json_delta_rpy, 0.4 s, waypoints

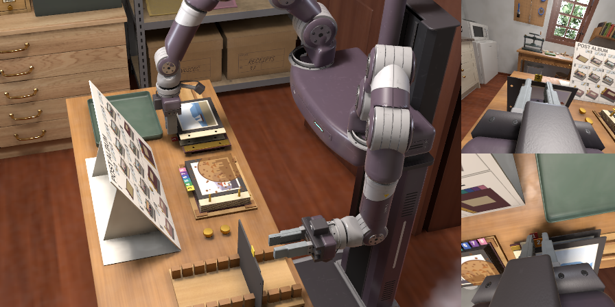R 471 -234 918, -1 1 -100, -6 -100 -1, 18. L 393 389 1018, 100 -6 -1, -6 -100 1, 28. Base. Camera 842 1343 2129, -26 -73 -63, -95 32 2

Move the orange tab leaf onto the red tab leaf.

{"right": {"position": {"x": -1.9, "y": -24.4, "z": -15.9}, "rotation": {"roll": -0.3, "pitch": 0.0, "yaw": -0.1}, "grip": 0.09}, "left": {"position": {"x": 0.1, "y": -0.1, "z": 0.0}, "rotation": {"roll": -0.1, "pitch": 0.0, "yaw": 0.0}}, "base": {"forward": 0.2, "left": 0.1, "turn_left": 0.0}}
